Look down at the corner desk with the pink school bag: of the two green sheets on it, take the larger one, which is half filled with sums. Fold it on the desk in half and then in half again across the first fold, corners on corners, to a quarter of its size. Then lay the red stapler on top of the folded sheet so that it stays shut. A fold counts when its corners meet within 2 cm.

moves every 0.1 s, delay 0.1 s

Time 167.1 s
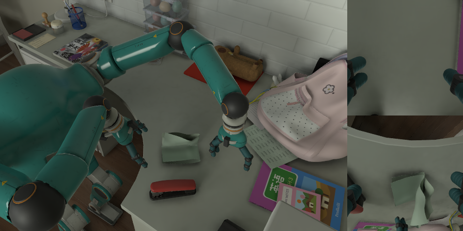C547 R473687388543589514487491599114t500435645i512566647m488566647e437625307 L546694380508599493578490438099t500559646i512443647m488442647e506622448

R519492469494501512500t500494501i500507500m500508500
R525493472494501513500m500508500
R529495475495501513500t500495500
R532498483496501512500i500501500e511503515
R534500491496500511500e516504524
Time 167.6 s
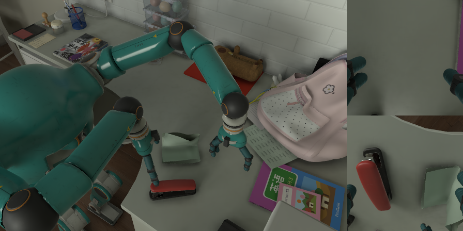C547 R485683371519598504490498599126t500426646i512574647m488574647e435625304 L546694380508599493578490438099t500559646i512443647m488442647e506622448

R532501506497500509500e520504534
R527502519499500507500e520504539
R515501530499500505500
R504502536499501504500
R498503538499501503500
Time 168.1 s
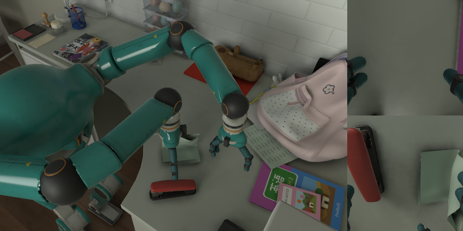C547 R498683377504600501489500599126t500424646i512574647m488574647e445628321 L546694380508599494578490438099t500559646i512443647m488442647e506622448

R497506537500500502500
R497511536500500501500
R497515533500500501500
R497515524
R498513515
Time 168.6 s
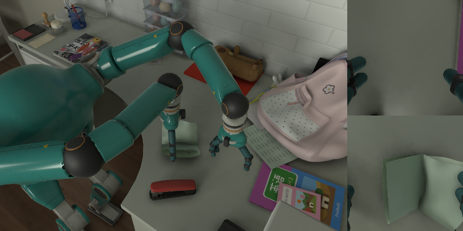C547 R496688397500600500490500599126t500424646i512574647m488574647e449631339 L546694380508599493578490438099t500559646i512443647m488442647e506622448

R499507507
R500502502
hold
hold
hold
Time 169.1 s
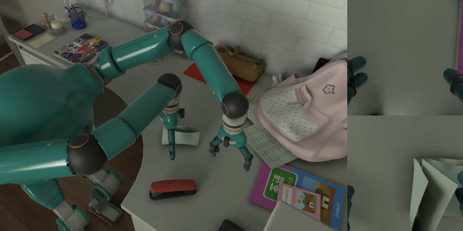C547 R496691401500600500490500599126t500424646i512574647m488574647e450633342 L546694380508599493578490438099t500559646i512443647m488442647e506622448

hold
hold
hold
hold
hold
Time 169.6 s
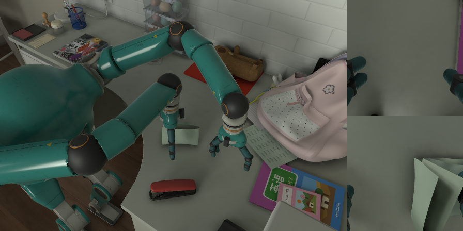C547 R496691401500600500490500599126t500424646i512574647m488574647e450633342 L546694380508599493578490438099t500559646i512443647m488442647e506622448

hold
R500503508499502499500t500502500i500498500m500498500e499496508 L501499502500497500500t500502500i500497500m500498500
R500505516498504498500t500504501i500497501m500497501 L501497504500494500500t500505500i500495500m500495500
R500507520498504498500t500513504i500490503m500490503 L501495507500491501500t500506500i500494500m500494500
R500509518498504499500t500504500i500496500m500496500 L500495509501488501500t500504500
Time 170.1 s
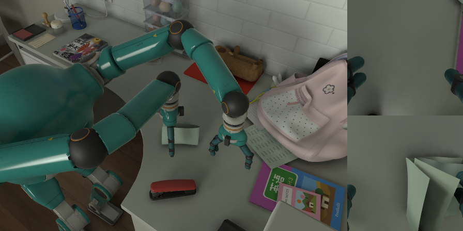C547 R496693405501600498494502600126t500427646i512572647m488572647e450632345 L546693381508599494581490443105t500562646i512439647m488440647e506621449

R500511514498505500500t500502499 L499495510501487500500t500505499i500495499m500495499
R501512510498505500500i500500498m500500498 L497495510500487500500t500503500
R500513507t500501499i500498499m500498499 L496496511500487501500t500505500i500495500m500495500
R500513504t500503499i500497499m500497499 L496496512501487501500t500502500i500498500m500497500
R500512503t500504500i500496500m500496500 L494497512501487501500t500505500i500495500m500495500
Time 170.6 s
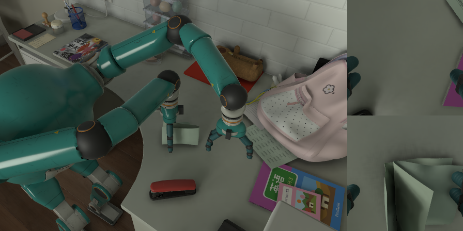C547 R496698411501600495500505600118t500432646i512567647m488566647e451636354 L545690386508600496592491462117t500568645i512434646m488434647e505619453

R500510503t500504500i500496500m500496500 L492497514500487501500t500503500i500497500m500498500
R500509503t500503500i500495500m500495500 L489498516500487501500t500506500i500494500m500495500
R500508502t500503500 L488498516501488501500
R500506500t500502500 L490499513501490501500i500498500
R500504500 L493500509500493501500
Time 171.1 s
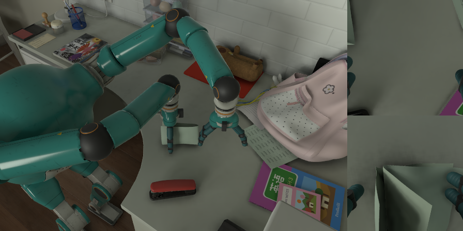C547 R496704413501600495500505600105t500438646i512560646m488560647e451639355 L540689395507600499599493487126t500575645i512426646m488426647e503617461

R500504500499500500500t500505501i500493501m500494501
Rt500501499i500499500m500499500
Rt500503500i500495501m500496500 L500500500
Rt500499499i500500501m500501500
R500503499m500500501
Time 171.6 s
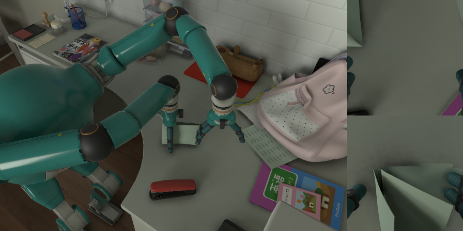C547 R496704413502600496500504600101t500441646i512559646m488559646e451639355 L538689397507600499599493492126t500575645i512426647m488426647e503617463

Rm500501500
Rm500499500
Ri500498501
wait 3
Ri500497500 L499500505
L498501511
L498501517
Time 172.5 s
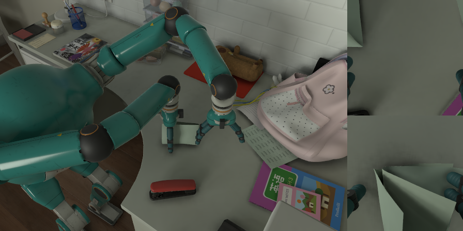C547 R496704413501600496500504600102t500440645i512560646m488559647e451639355 L538689397506600499599494492126t500575645i512426647m488426647e502617464

Ri500497501 L498502519e498508521
L497506520e498510522
L497509520
L498511519
L499513517
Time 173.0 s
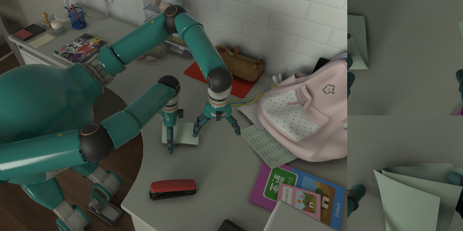C547 R496704413501600496500504600102t500440645i512560646m488559646e451639355 L537691407507600499599493492126t500575645i512426647m488426647e501621475

Ri500496501 L499515516
L498516514
L499513510
L499510505
L500506502
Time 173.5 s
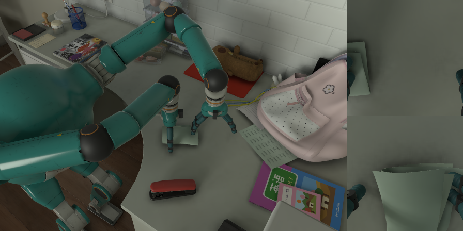C547 R496704413501600496500504600102t500440645i512560646m488559646e451639355 L536698415507600499599493492126t500575645i512426647m488426647e500626482

Ri500496502
Rm500500501
hold
hold
Ri500495501
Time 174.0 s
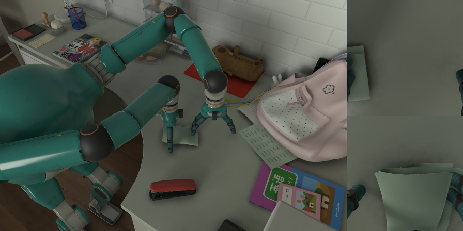C547 R496704413501600496500503600102t500440645i512559647m488559647e451639355 L536700416506600499599493492126t500575645i512426647m488426647e500626482

Rm500500499
Rt500503500i500495500m500498499
R500504500t500504501i500498501m500499500
R500504502t500510501i500493501m500494501
R500503502t500502500i500499500m500499500
R500504503t500505501i500493501m500493501
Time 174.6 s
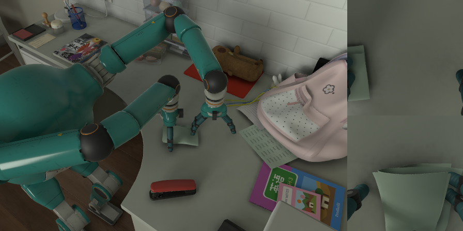C547 R496704413501600497500503600093t500446646i512557647m488556647e451640355 L536700416507600499599493492126t500575645i512426647m488426647e500626482

R500504503t500497500i500497500m500498500
R500503503t500500499i500495500m500496500
R500504503497500500500t500501499i500495500m500496500
R500503503t500506499i500495500m500496500
R500503503497500500500t500503500i500494500m500495500
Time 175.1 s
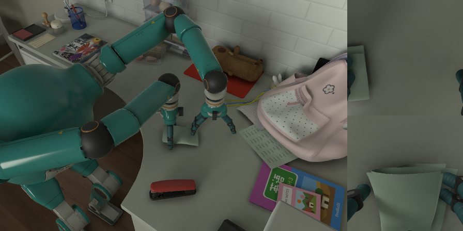C547 R496704415501600496500504600087t500447646i512552646m488550647e451640357 L536700416507600499599493492126t500575645i512426647m488426647e500626482

R500503503497500500500t500506500i500494500m500495500
R500503503497500500500t500502500i500494500m500495500
R500503502496500500500t500506500i500494501m500495500
R500503502496500500500t500502500i500494501m500495500
R500503502496500500500t500503500
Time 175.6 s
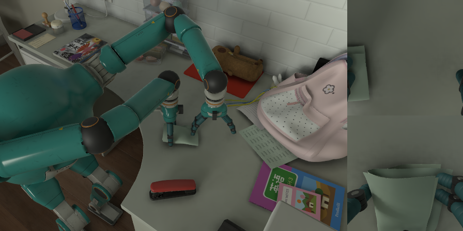C547 R496704417502600493500507600076t500452645i512546646m488545646e450640361 L536700416507600499599493492126t500575645i512426647m488426647e500626482

Rt500503500
Rt500504500
Rt500505500
hold
Rt500505500i500495500m500496500
Rt500515499i500487500m500488499
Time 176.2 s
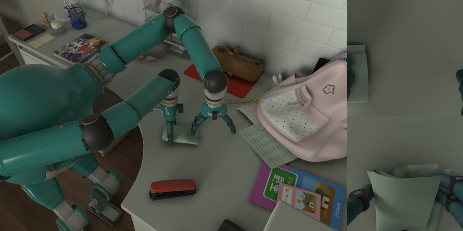C547 R496704417501600491500509600072t500455645i512545646m488542646e450640363 L536700416506600499599493492126t500575645i512426647m488426647e500626482

Rt500525496i500480498m500480497
Rt500527494i500477497m500479496
Rt500524493i500475496m500481496 Lm500499499
Rt500513497i500482498m500488499
R500502500t500504501i500492500m500494501
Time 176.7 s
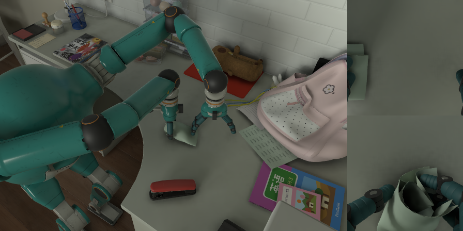C547 R496704417501600490500510600024t500481641i512523643m488520643e450640364 L536700416506600499599494492126t500575645i512426647m488427647e500626482

Rt500500503i500497502m500497502
Rt500499502i500499501m500499501 Lm500499500
Ri500498501m500499501
hold
Ri500499501m500500501
R500501500t500493501i500506501m500508502 Lm500498500
Rt500494501
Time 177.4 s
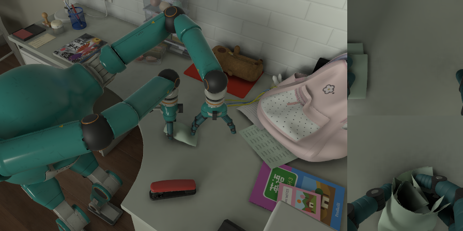C547 R496704417502599490500510600024t500478644i512521646m488518645e450640364 L536700416506600499599494492126t500575645i512426646m488426647e500626482

R500501500t500484501i500516501m500519501
Rt500477501i500524501m500528501
Rt500476500i500529500m500532499
Rt500486500i500527499m500528498 Lm500500499
Rt500495500i500522498m500521497 Lm500501500
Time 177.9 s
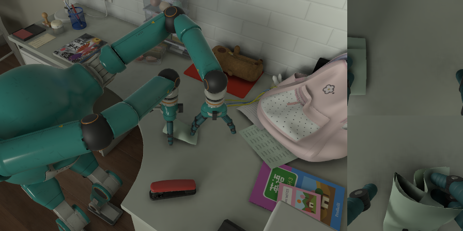C547 R496704417502599490501510600075t500452646i512543646m488546646e450640364 L536700416506600499599493492126t500575645i512426646m488425647e500626482

Ri500515498m500513498
Rt500501500i500510499m500499501
Ri500505500m500490502
Ri500501501m500488502
Ri500499501m500487502
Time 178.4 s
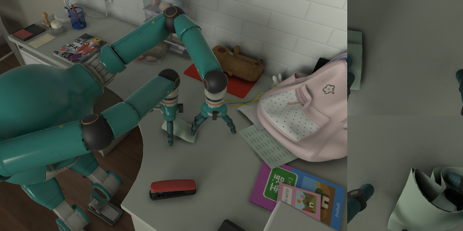C547 R496704417502600491500509600089t500451646i512557645m488558645e450640363 L536700416506600499599494492126t500575645i512426646m488426647e500626482

Ri500498501m500487501
Ri500497501m500488501
Ri500496502m500489501
Ri500495502m500492501
Ri500495502
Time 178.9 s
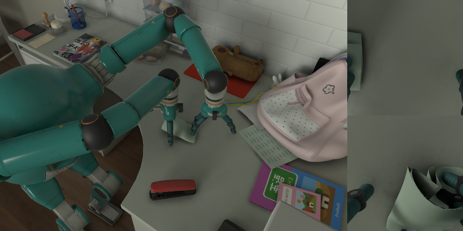C547 R496704417502600491500509600082t500451646i512554646m488547647e450640363 L536700416506600499599494492126t500575645i512426646m488426647e500626482

Ri500494501
Ri500494501m500496500
Ri500494501m500497500 Li500500501
Rm500499500
Ri500495501
Rm500501500 Li500501500
R500503498i500495500m500502499
R500503495498499500500m500503499 L501500498500498500500
R501503491498497500500i500495500m500503499 L501500496500497500500
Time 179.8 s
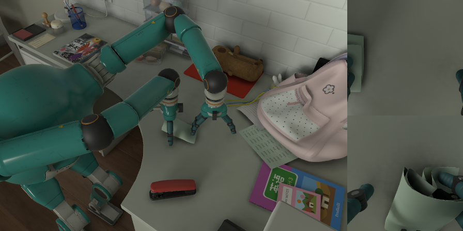C547 R496703417501600491500509600078t500451646i512549647m488544647e450640363 L536700416506600499599493492126t500575645i512427647m488426647e500626482

R501502484498494500500m500503500e501495486 L502501494500494500500
R502502477499491500500i500497501e503493479 L502501491500491500500
R503502473499489500500 L502500489500490500500
R503502471499488500500i500498501 L502500488500489500500
R503502472499489500500 L501500488501489500500
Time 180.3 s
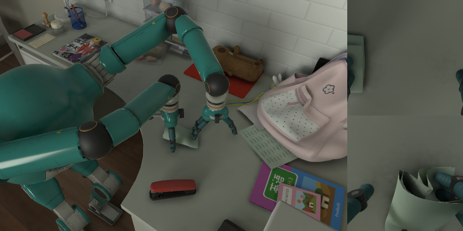C547 R497704410502600491490509599079t500451646i512546646m488547646e451637354 L537700413506600500600494503126t500575645i512427647m488426647e501624477

R503503473499489500500i500499501 L501500488501489499500
R503503476498490500500 L501500490500491499500
R503503479498492500500 L501500492499492500500
R502503485499494500500i500499500 L500501494500494500500
R502503490499496500500 L500501496500496500500
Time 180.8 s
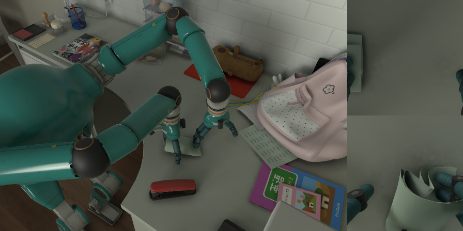C547 R499703396505600492470509595080t500451645i512548647m488548646e451637341 L537700406507600501597493523126t500575645i512427647m488426647e503621470

R501503494
hold
hold
R500500499498500500500
R499497500498500501500
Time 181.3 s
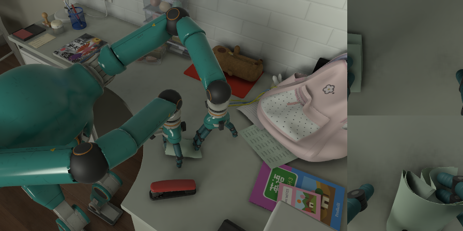C547 R499704393505600492467509594080t500451645i512548646m488548646e451637339 L537700405507600502596493527126t500575645i512426647m488426647e503620469

R500495501
R500494501t500497500i500503500m500503500
R499496501i500504500
R499498502t500497500i500505500m500504500
R499499503t500497500i500505500m500504500
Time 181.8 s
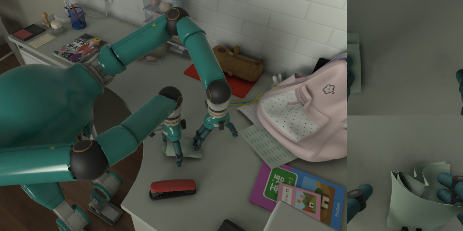C547 R499701393504599490467510594084t500449646i512549647m488550647e451636340 L537700405507600502596493527126t500575645i512426647m488426647e503621469

Rt500497500
R499500503t500495500i500505500m500504500
R499500503t500497500i500503500
R499499503t500495500i500505500m500505500
R499499502t500498500i500502500m500503500
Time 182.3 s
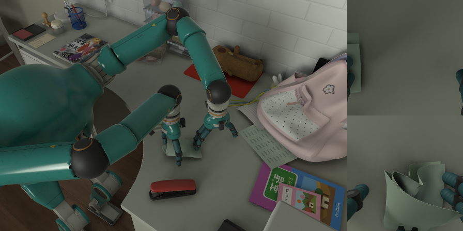C547 R498701395504599490467510594093t500444646i512555647m488554647e451636341 L537700405507600502596493527126t500575645i512426647m488426647e503621469

R499500502t500494500i500506500m500506500
R499500503t500497500i500503500m500503500
R499499503t500494500i500506500m500506500
R499499503t500497500i500503500m500503500
Rt500494500i500506500m500506500
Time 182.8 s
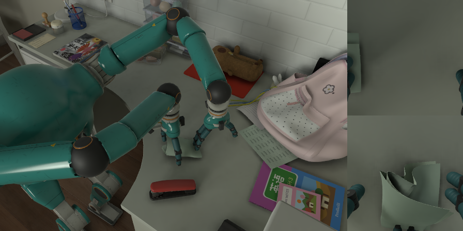C547 R498701396504599490467511594107t500437646i512561647m488561647e451636342 L537700405507600502596493527126t500575645i512426647m488426647e503621469

R499500502t500498500i500503500m500503500
R499500503t500495500i500506500m500506500
R499499503t500497500i500503500m500503500
R499499503t500494500i500506500m500506500
R499500503t500497500i500502500m500502500
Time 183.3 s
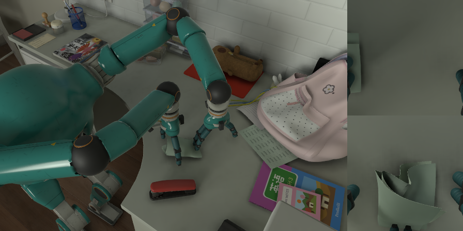C547 R497700398504599490467511594120t500431646i512568647m488568647e451636343 L537700405507600502596493527126t500575645i512426647m488426647e503621469

R499500503t500495500i500505500m500505500
R499499502
Rt500497500
R500500501
Re500497503
